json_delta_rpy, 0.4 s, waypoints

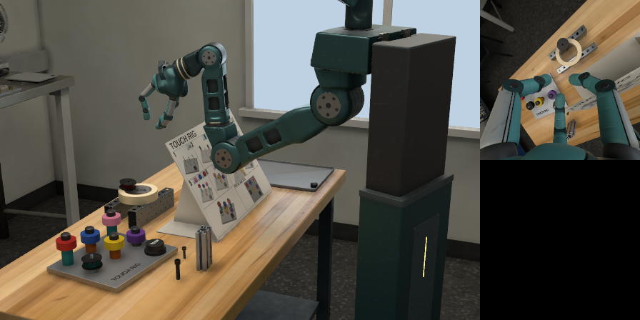R 565 154 314, 42 14 -90, -68 -61 -41, 34, tips 0 -25 152, 22 13 152, -22 13 152. Base. Camera -832 1318 780, 65 -69 -31, -73 -68 -1

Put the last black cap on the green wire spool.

{"arm": {"position": {"x": -2.6, "y": -147.1, "z": 7.0}, "rotation": {"roll": -0.7, "pitch": -7.2, "yaw": -11.9}, "thumb": {"thumb_x": 0.0, "thumb_y": -0.2, "thumb_z": 0.0}, "index": {"index_x": 0.7, "index_y": 0.2, "index_z": 0.0}, "middle": {"middle_x": 0.1, "middle_y": 0.5, "middle_z": 0.0}}}
